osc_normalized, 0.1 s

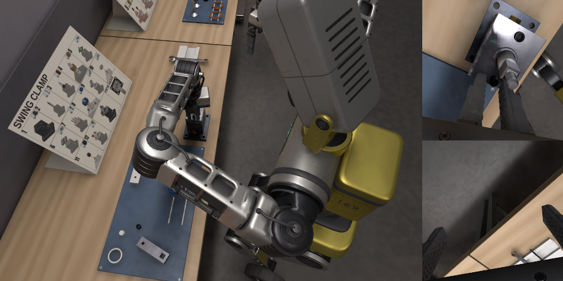R 309 -360 234, 0 0 -100, 25 97 0, 110. L 418 -66 111, 0 0 -100, -84 -54 0, 17. Base. Camera 108 393 898, 24 -44 -87, -90 -44 -2

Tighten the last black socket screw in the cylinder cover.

[0.000, 0.000, 0.000, 0.000, 0.000, 0.000, -1.00, -0.002, -0.005, -0.001, 0.000, 0.000, 0.305, 0.70, 0.000, 0.000, 0.000]
